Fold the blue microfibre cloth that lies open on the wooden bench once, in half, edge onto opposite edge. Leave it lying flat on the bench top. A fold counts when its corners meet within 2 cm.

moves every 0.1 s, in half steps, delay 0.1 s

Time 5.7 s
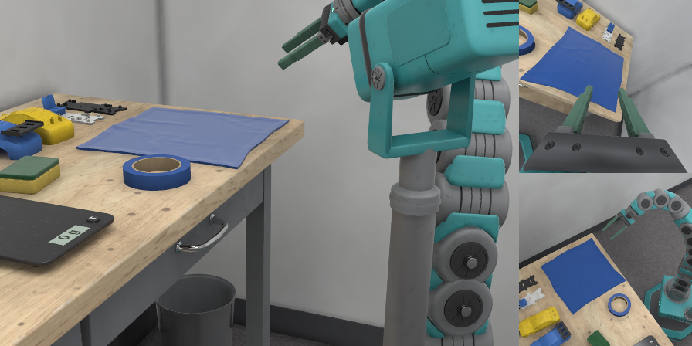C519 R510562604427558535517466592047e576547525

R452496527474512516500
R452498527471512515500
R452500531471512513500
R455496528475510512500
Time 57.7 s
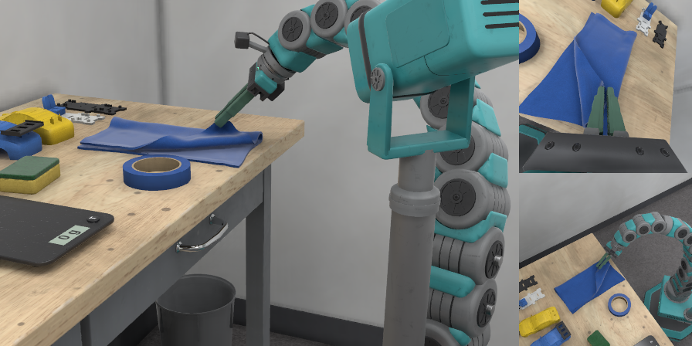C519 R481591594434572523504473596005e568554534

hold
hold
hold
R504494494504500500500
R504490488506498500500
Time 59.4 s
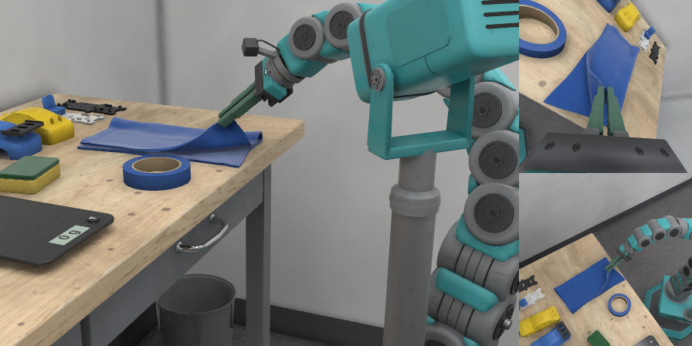C519 R483587581432566532495452588005e576552518

R508498471511492500500
R507498474511492500500
R507502474509492501500
R508506471507492502500
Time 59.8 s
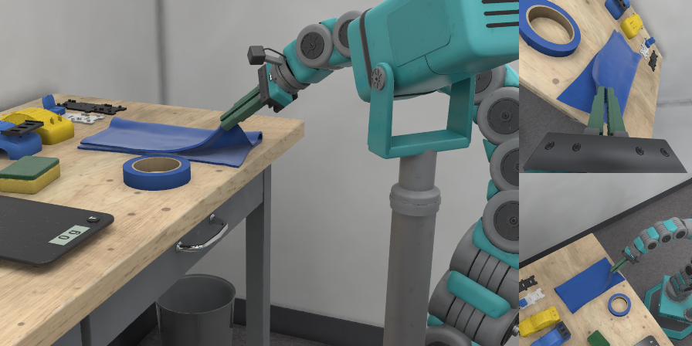C519 R484587575430563534491445583005e582553513

R506510472505492502500
R506510476505492502500
R507512478506494500500
R506514476504494499500
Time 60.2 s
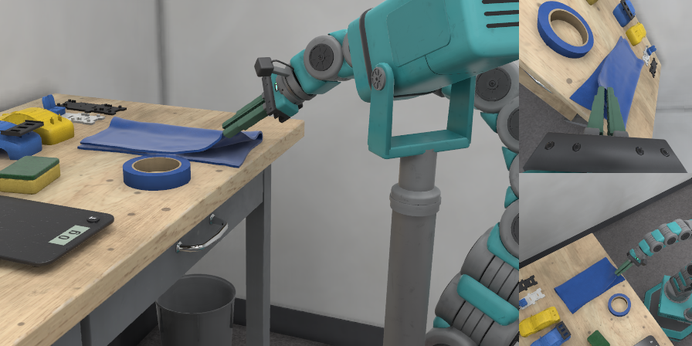C519 R485589568427560533487440579005e587555510

R506512476502494499500
R506512481
R504514483500498500500
R503516484
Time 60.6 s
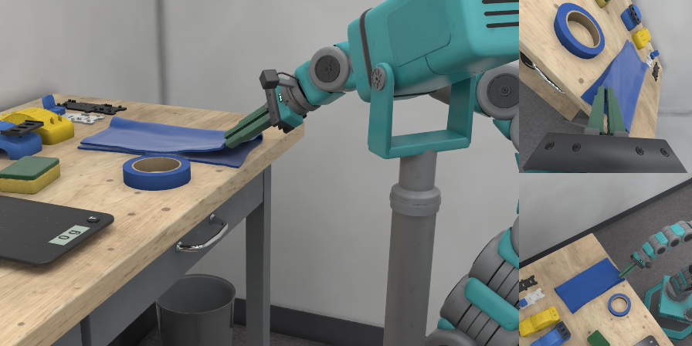C519 R486592563426559532484438577005e590557507

R503514486498498501500
R504512488498496501500
R503512490
R503510492
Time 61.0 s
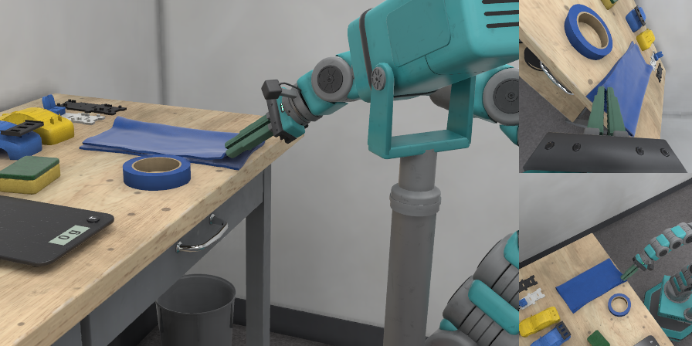C519 R487595560425559530483439577005e591558506

R502504495
hold
R502500499
hold
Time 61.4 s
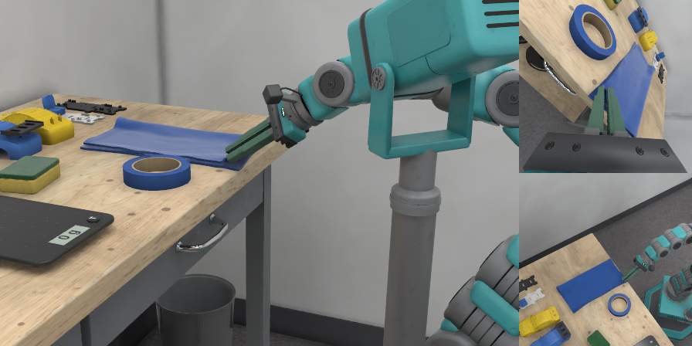C519 R487596559425559530483439577005e592559505

hold
hold
R501500502
R499502503
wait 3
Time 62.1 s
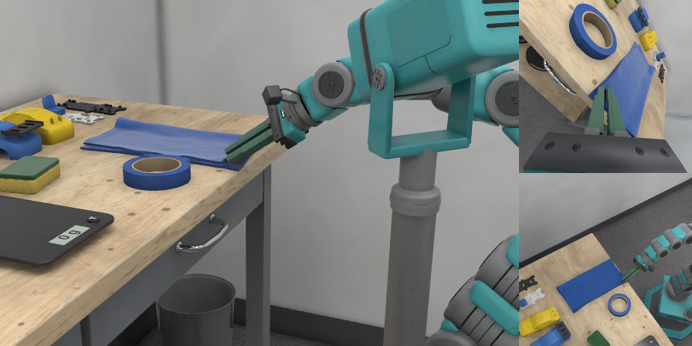C519 R487597559425559530483439577005e592559505

R501496504500500500507
R500494506500500500517
R499494509
R500494511500500500527
R500492511
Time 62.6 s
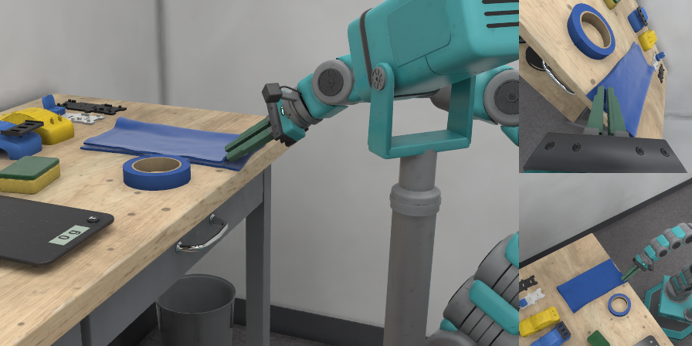C519 R487596560425559530482439577010e591559506

R501490508500500500519
R504488505e505500509
R510486503500500500503
R515482499
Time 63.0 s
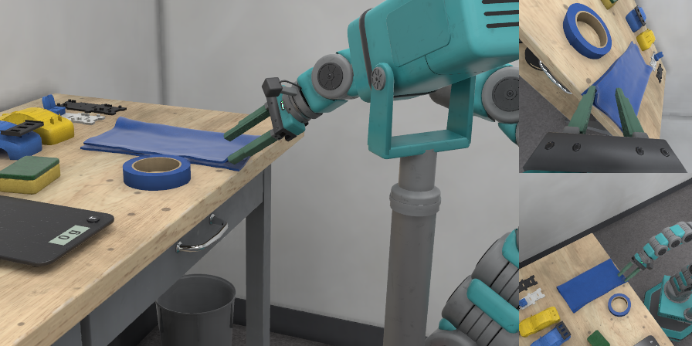C519 R487594561425559530482439577038e591558508

R519480495
R523476493
R521472492
R511474494494504500500
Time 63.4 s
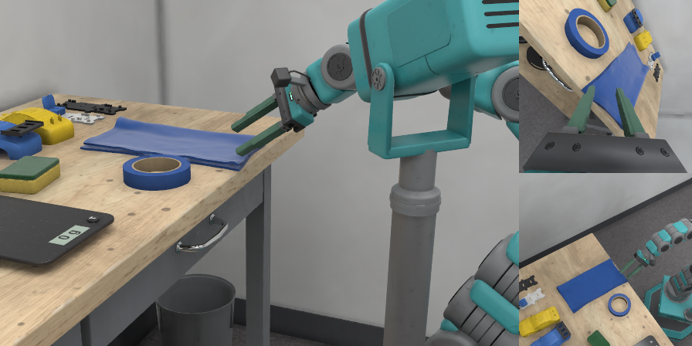C519 R491590560425559530482439577040e595558506

R499482498487508501500
R493490498483510500500
R493494498483510500500
R492490501483510500500
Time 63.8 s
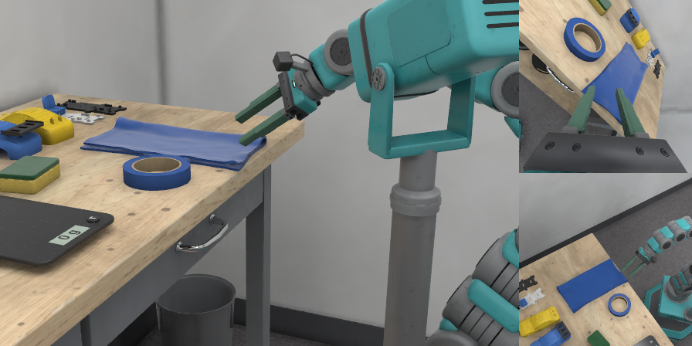C519 R491585559427562528486445583040e593555505

R493488503483510500500
R493490503485508499500
R494490500485508499500
R492490501483510500500
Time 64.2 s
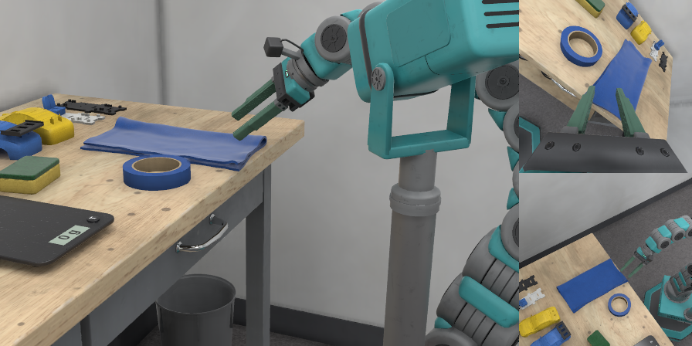C519 R490583559429565526492456590040e588552506

R493488503484510502500
R489490506485510501500
R489490506486510503500
R489490511486510503500
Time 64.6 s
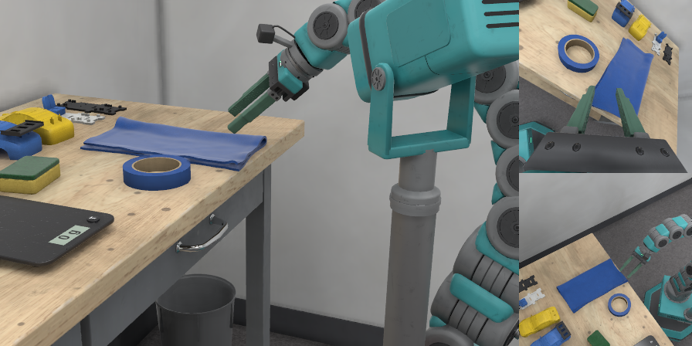C519 R488581560431568523499467595040e583550507

R490486512489510504500
R485488516489510504500
R484488519488510502500
R483490523488510502500
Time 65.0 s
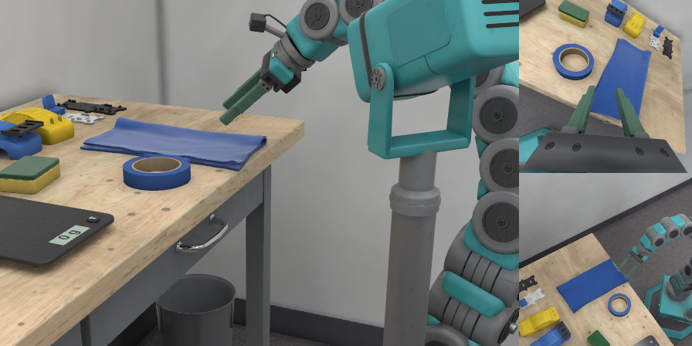C519 R485579562430569521507477597040e578549509

R483486523489510504500
R483484523487510505500
R482490526486510503500
R479490529488512502500
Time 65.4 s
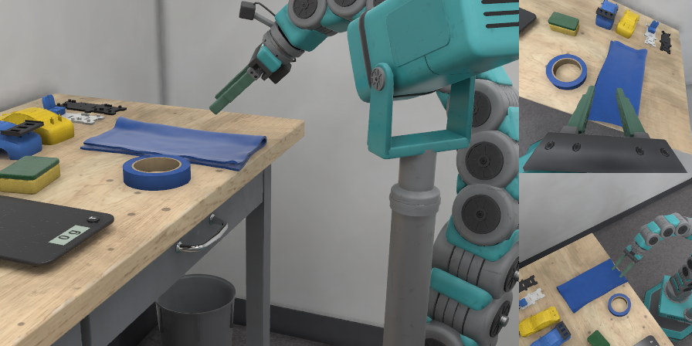C519 R481576567431569520515487598040e572548514

R481486529491510504500
R490494519493506503500
hold
R504496499501500502500
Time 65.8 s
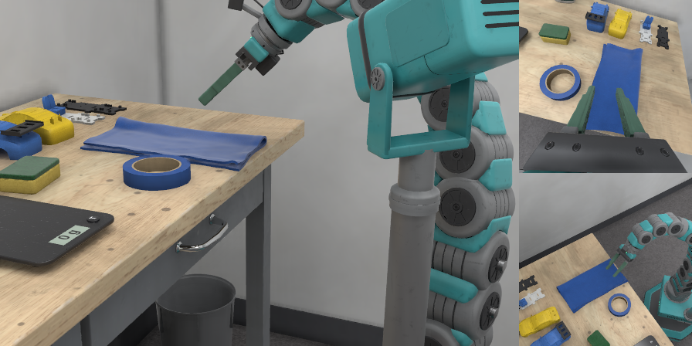C519 R476574573431570519522495598040e566547520

hold
hold
hold
R505494502501502502504
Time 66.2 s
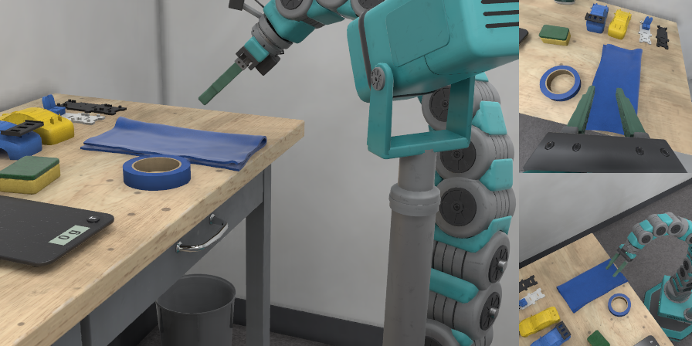C519 R477574572431570519522495597040e566547519

R510486503499502503510
R513482501500504504500
R514480503500504504517
R516478503500504504500
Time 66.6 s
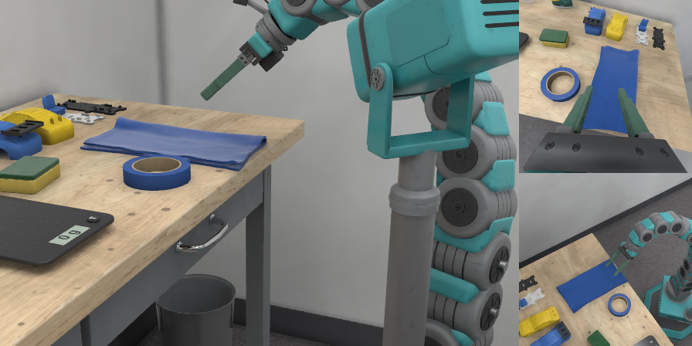C519 R478571573430568521524495597053e567547519

R515476505500504504507
R516474503500506504500
R519476504498506505507
R519476504498504507500
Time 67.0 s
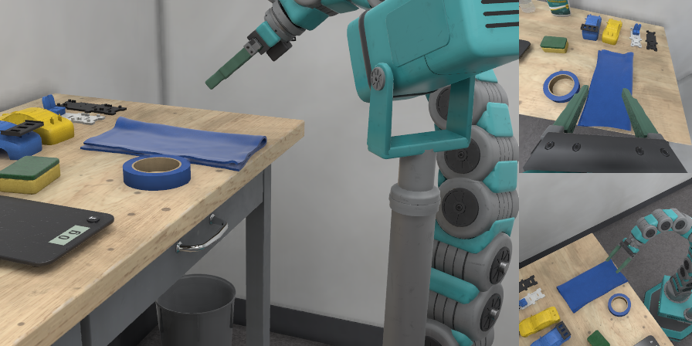C519 R481566574428566523528497596068e569546518

R517478504500504506506
R514478503500506504500
R514478503500504504504
R512482504500504504500
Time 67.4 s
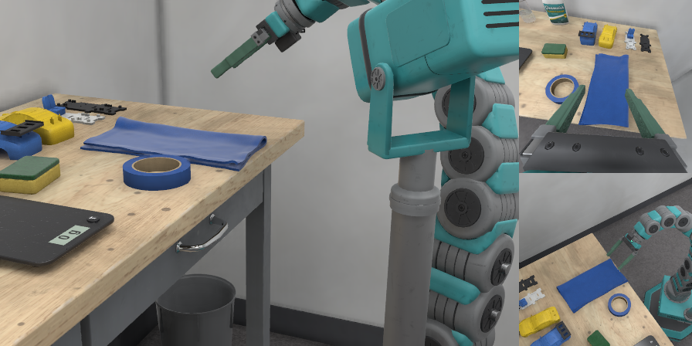C519 R485561574427563525531499595080e572546517

R511484502
hold
hold
hold
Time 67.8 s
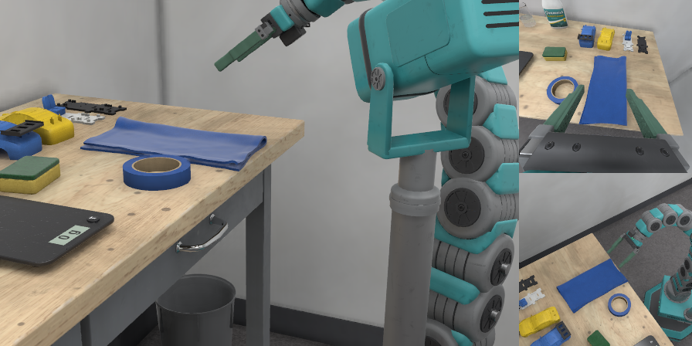C519 R486559575426562526532500595080e573545516

R503498501
hold
hold
hold
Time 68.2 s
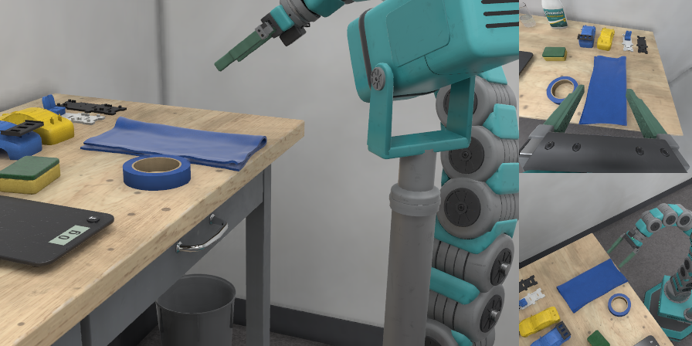C519 R486559575426562526533499595080e573545516

hold
hold
hold
hold
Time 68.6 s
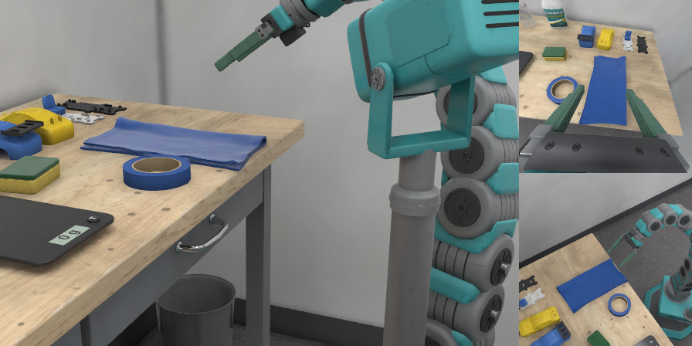C519 R486559575426562526533499595080e573545516

done
